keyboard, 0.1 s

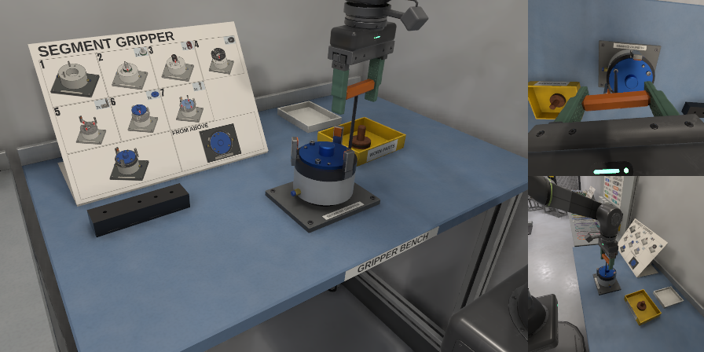R 157 256 687, 0 100 0, -74 0 -67, 79. Base. Camera 459, 1 51 86, 100 -1 0

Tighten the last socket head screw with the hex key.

> f1 x10
